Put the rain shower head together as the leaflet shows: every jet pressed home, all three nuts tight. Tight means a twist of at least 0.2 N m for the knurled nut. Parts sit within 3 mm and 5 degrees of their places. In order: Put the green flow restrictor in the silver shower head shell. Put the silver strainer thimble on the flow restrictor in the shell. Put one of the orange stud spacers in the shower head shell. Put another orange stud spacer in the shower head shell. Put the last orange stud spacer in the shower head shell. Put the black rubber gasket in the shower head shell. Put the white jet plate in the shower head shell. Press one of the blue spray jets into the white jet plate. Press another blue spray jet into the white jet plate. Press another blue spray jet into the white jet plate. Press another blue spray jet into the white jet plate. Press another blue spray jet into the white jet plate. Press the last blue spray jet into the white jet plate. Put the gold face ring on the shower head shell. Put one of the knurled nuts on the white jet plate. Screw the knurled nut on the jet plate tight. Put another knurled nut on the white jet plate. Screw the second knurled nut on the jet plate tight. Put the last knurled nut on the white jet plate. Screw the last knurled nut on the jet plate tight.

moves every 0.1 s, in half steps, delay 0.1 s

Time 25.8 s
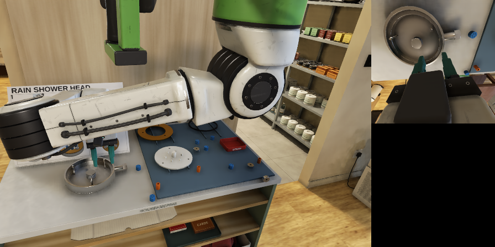C528 R444632420500600500591500542044e441552339

R602500486
R602500486
R600500484e502514511
R596506485e502518517
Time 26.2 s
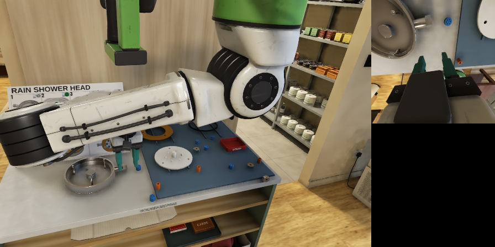C528 R463632417500600500591500542044e442555339

R590514488e503526521
R573524489
R547532493
R524528497
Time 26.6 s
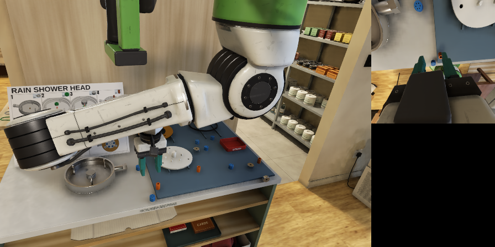C528 R482636414500600500591500542044e443562344

R509514498
hold
R500500500
hold
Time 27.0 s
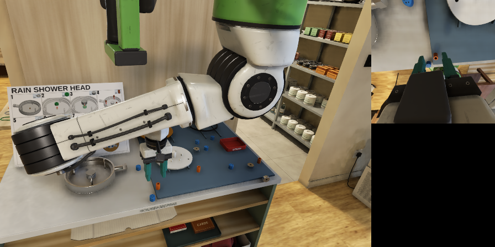C528 R484639414500600500591500542044e443563344

hold
R506514498500500500484
R513528497
R510532496
R504526499
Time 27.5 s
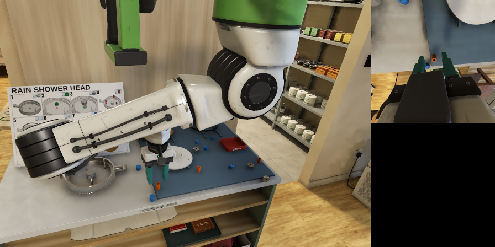C528 R486644413500600500591500542044e444566344

R500516500
hold
hold
hold
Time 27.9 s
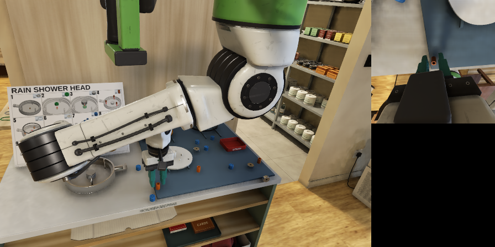C528 R486646413500600500591500542028e445567344

hold
hold
R500498500500500500481
hold
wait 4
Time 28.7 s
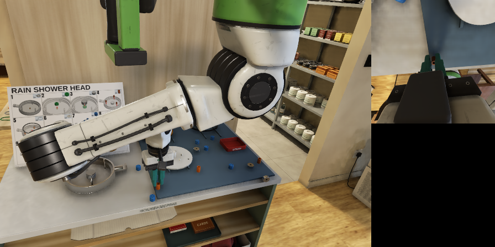C528 R486645414500600500591500542013e445567344

R500486500
R500458500500500500496
R483438499500500500504
R458432497
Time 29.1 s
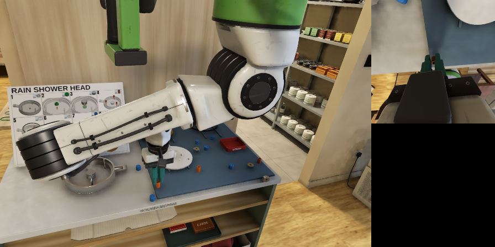C528 R486642414500600500591500542013e444565344

R429446495e487442464
R408468495e493448461
R397486494
R395496496
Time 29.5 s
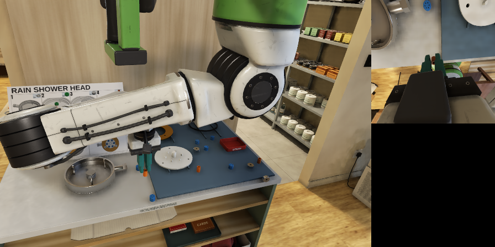C528 R469630413500600500591500542013e442553336

R395500496
R394500494
R397500494e501488489
R403504495e499488496
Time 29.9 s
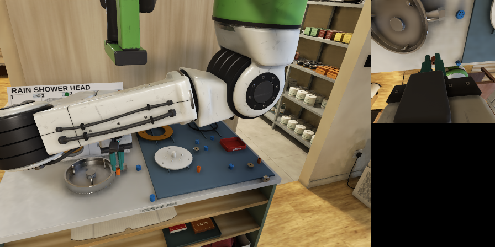C528 R447630411500600500591500542013e442550331

R417510496
R439516497
R463514497
R483508499
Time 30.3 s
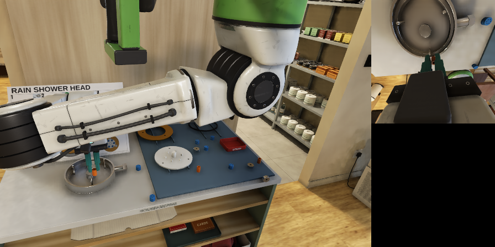C528 R431633411500600500591500542013e442551332

R497502500
hold
hold
R500504500
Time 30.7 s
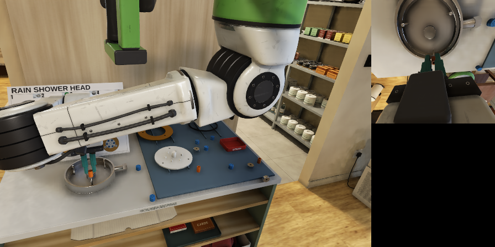C528 R430633410500600500591500542013e442551332

R500508500
R501512502
R501512502
R500512500
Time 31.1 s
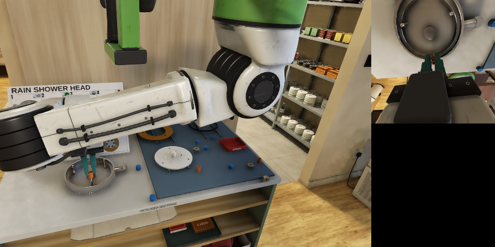C528 R430635411500600500591500542013e443552333

R500510500
R500506500
hold
R500500500
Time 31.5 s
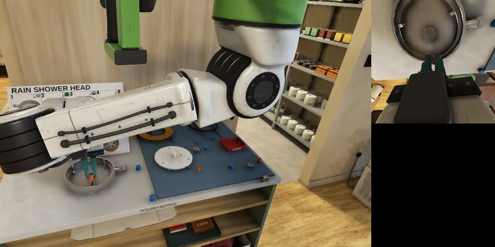C528 R430637411500600500591500542013e443553333

hold
R500502500
R500514500
R502526499
R502536499
R500534500e502516506
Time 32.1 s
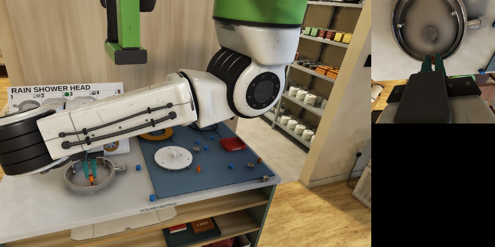C528 R430641411500600500591500542013e443556333

R500524500e500506506
R500518500
R501510502
R501506502
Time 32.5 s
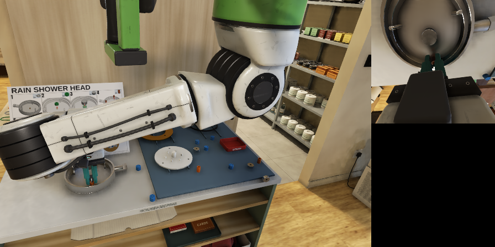C528 R430646411500600500591500542013e444558335

hold
hold
R500502500500500500514
R500502500500500500506
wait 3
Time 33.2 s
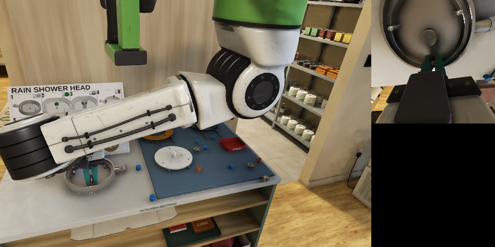C528 R430646411500600500591500542018e444558335

hold
hold
hold
R500484500
R500456500
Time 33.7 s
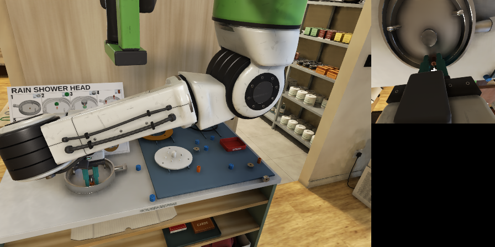C528 R430646411500600500591500542019e443557335

R508430501
R522416504500502500500
R547424512500508500500e490454498
R577448521500516500500
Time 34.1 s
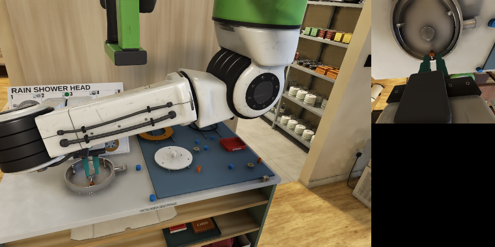C528 R432634411500600500591500541019e442551332

R596474528500524500500
R604488528500528500500
R607494529499530498500e490502546
R607498529499532498500e489504555
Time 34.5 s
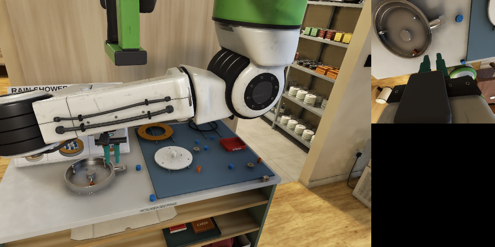C528 R454626417499600500597501524019e440548339

R604500528500532500500e492508560
R606500527502532499500e495512568
R607500529500532497500e499514581
R606500530499530498500
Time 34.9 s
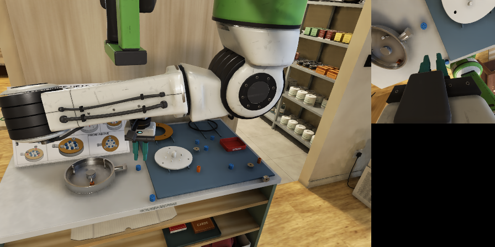C528 R473626422499600500600501503019e439549350

R604500528500530500500
R606500527500532500500
R606502530500532500500
R606506530500530500500e528518611
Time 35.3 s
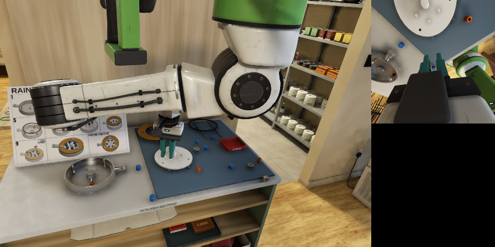C528 R499626429500600500597500477019e441555375

R600516527502528499500
R590530525500524500500
R570542519500516500500
R542546511
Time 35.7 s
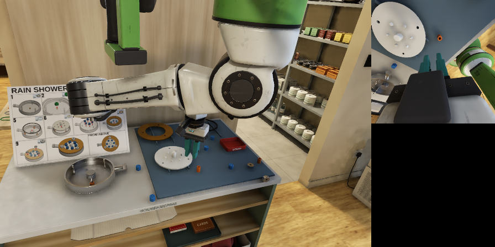C528 R519631435499600500591500459019e450561395

R518536503502502499500
R506518500
hold
hold
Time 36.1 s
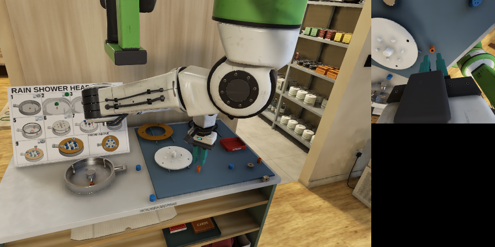C528 R523637436500600500590500457019e451564396

hold
R500518500500500500509
R500536500
R500540500
R500532500
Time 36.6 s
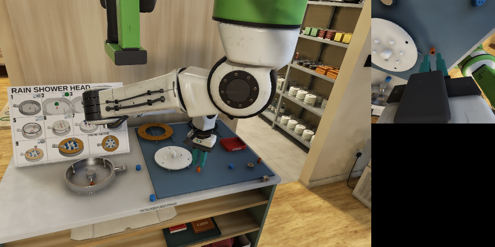C528 R523642436500600500591500457025e452568395

R499518498
R500506500
hold
hold
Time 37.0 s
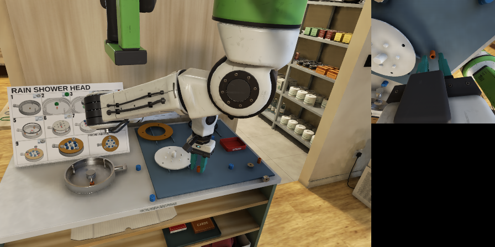C528 R522645436500600500590500457028e453569395

hold
hold
R500500500500500500481
hold
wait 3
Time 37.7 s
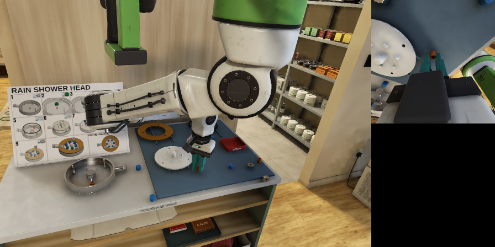C528 R522646436500600500590500457013e453569395

hold
R499484498
R499458498500500500496e491474508
R483438499
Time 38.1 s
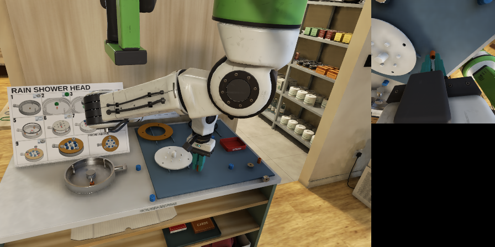C528 R522642436500600500591500458012e452566395

R453436498500502500500
R424448498500504500500
R407466496500506500500
R400482497500506500500
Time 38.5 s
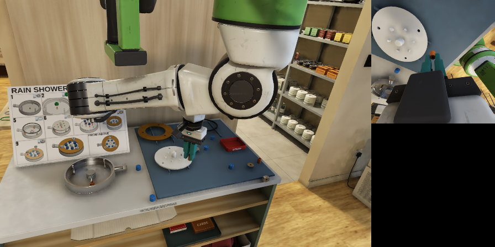C528 R508631436500600501589500455012e444556385

R397494497500506500500
R394498497498506501500e478464435
R394498497498506501500e481466439
R394500497500506500500e487472442
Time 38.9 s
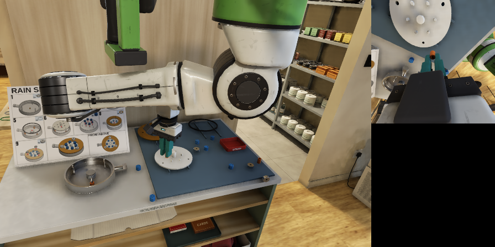C528 R486630435500600500587500451012e439549371

R395500496500508500500
R394500497501508502500
R395500498501506502500
R397500497500506500500
